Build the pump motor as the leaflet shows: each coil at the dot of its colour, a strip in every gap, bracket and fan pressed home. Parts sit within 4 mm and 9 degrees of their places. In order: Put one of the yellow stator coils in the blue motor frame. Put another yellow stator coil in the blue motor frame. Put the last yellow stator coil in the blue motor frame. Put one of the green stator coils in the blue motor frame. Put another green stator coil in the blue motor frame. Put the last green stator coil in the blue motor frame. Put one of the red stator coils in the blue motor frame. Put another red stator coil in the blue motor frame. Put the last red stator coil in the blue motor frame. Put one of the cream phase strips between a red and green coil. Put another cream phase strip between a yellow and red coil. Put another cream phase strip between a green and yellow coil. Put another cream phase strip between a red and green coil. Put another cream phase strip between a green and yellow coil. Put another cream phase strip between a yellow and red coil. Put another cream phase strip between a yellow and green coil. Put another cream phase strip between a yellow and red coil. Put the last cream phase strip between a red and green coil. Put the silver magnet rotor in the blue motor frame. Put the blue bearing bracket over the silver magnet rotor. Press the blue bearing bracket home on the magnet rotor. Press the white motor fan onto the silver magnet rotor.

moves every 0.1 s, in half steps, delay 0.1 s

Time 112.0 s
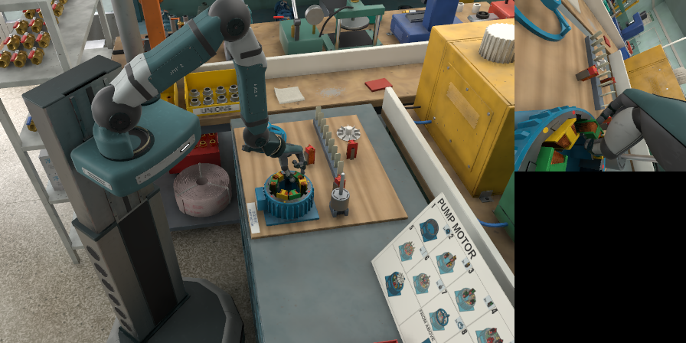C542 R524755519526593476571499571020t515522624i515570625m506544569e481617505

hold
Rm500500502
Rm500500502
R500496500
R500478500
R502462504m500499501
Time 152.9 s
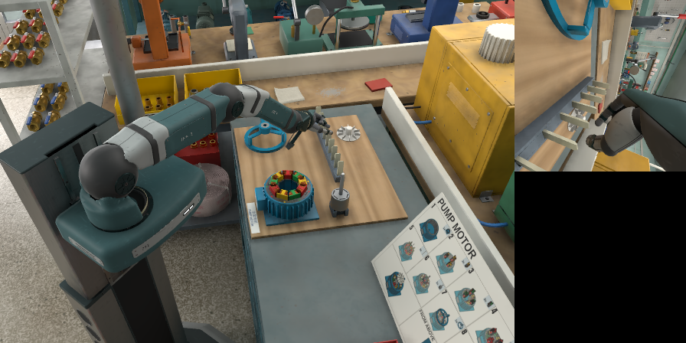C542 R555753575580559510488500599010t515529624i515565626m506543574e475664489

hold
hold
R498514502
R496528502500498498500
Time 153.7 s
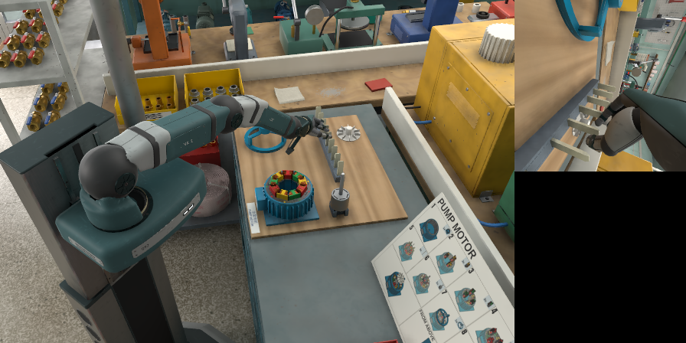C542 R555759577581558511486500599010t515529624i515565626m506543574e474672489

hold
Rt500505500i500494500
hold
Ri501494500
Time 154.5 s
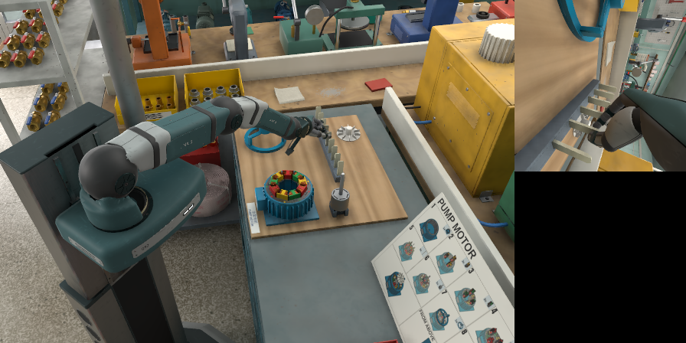C542 R555760577581558511486500599000t516535624i516555626m506543574e474673489

hold
Rt500501499
Rt501505498i501494498m500500498
Rt502508497i502490496m500500497
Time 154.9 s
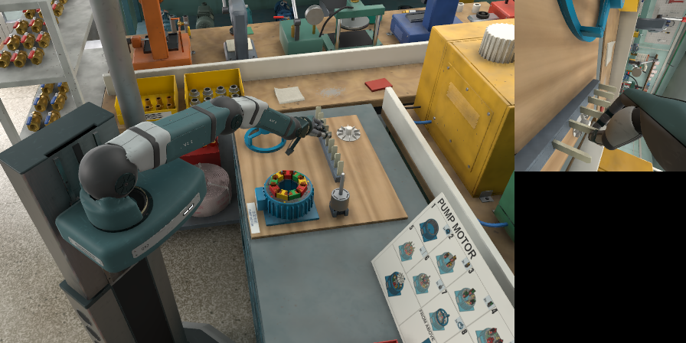C542 R555760577581558511486500599000t515537624i516553626m506543574e474673489

Rt501509497i502490496m500500497
Rt501510497m500500497
Rm500500497
Rm500500497
Rm500500497
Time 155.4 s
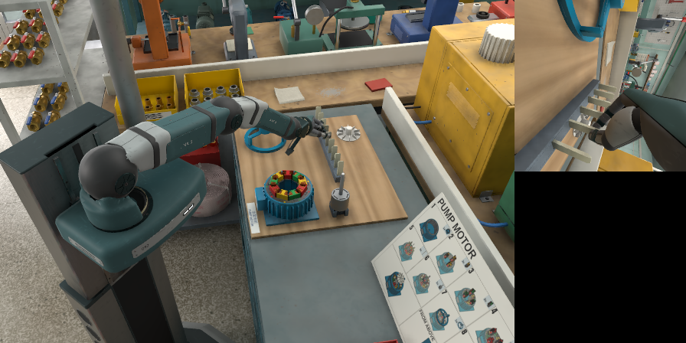C542 R555760577581558511486500599000t516538624i517552625m506543569e474673489

hold
R500494500m500500497
R500474500
R500450498m500500497
R493436487
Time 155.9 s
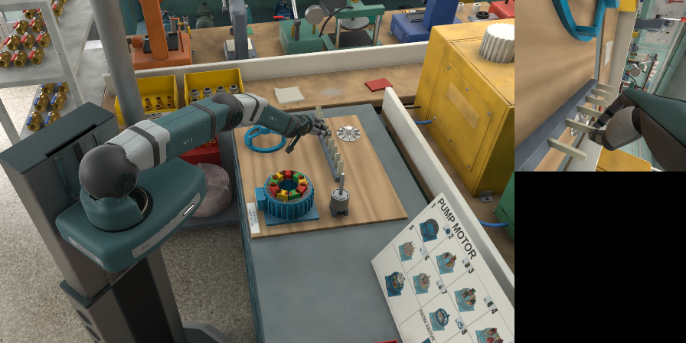C542 R555756577581558511486500599000t516538624i517552625m506543565e474671489

R482434471500502502500
R464442449502502502500t501509497m500501499
R446452424502502502500
R432462405502502502500
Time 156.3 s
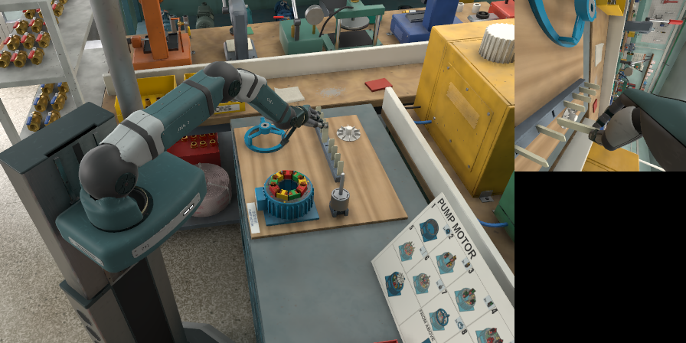C542 R549743569581558511487499599000t515538624i517552625m506544564e474649489

R428466395502504502500
R427468391502504504500
R427470391502504504500
R427472391502504502500
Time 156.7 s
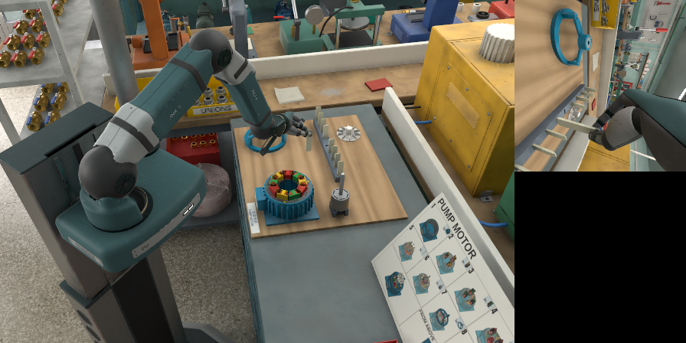C542 R535736551580559511489496599000t515538624i517552625m506544563e471626484

R427472391502504502500
R427472391502504502500
R427474393502504502500
R432484399502504502500
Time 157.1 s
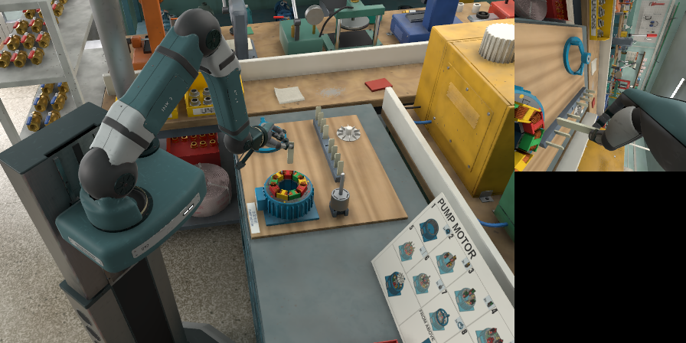C542 R516729525580560510492494599000t515538624i517552625m506544563e467612477

R441498410500504502500
R461516439500504502500
R481530467
R495524486
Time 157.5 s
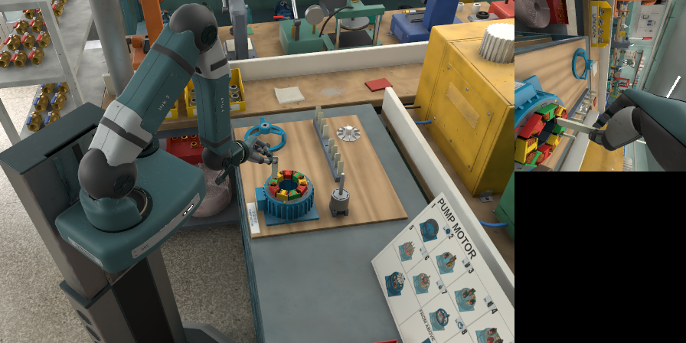C542 R505730510579561509494493600000t515538624i517552625m506544563e465608474

R500510494
hold
hold
R500502500502502502500
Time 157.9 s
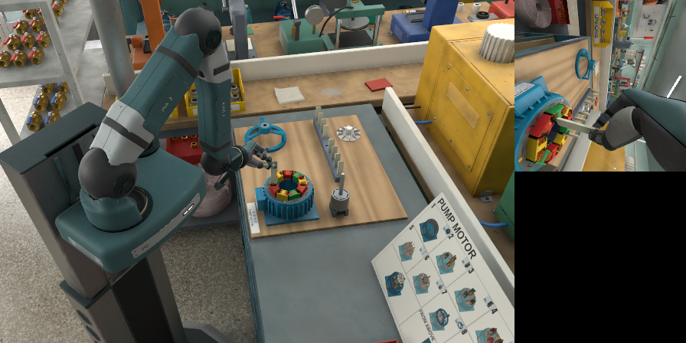C542 R504732509579561509495493600000t515538624i517552625m506544563e467611476

R502504500
R500508498502502502500
R498512498
R498518500
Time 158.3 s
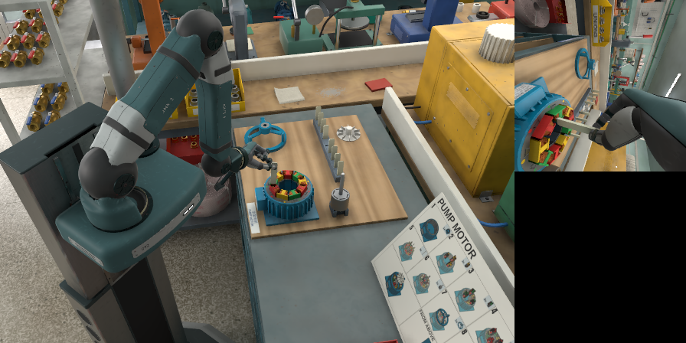C542 R504734508578562509496491600000t515538624i517552625m506544563e468612476

R500520500
R498516500t503509498m500501499
R500506500
hold
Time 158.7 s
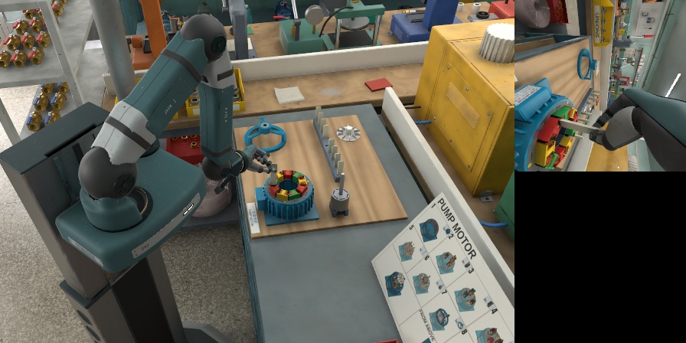C542 R504737509578562509496491600000t514538624i517552625m506545563e469615478

hold
R500496500
R500490500
R500490500
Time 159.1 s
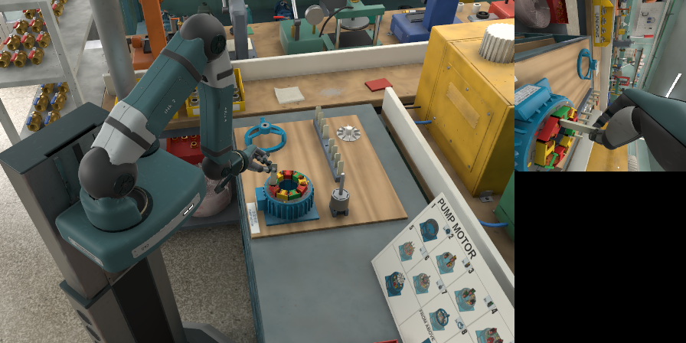C542 R504736509578562509496491600000t515538624i517552625m506545562e469615478

hold
Rt504509497
hold
hold
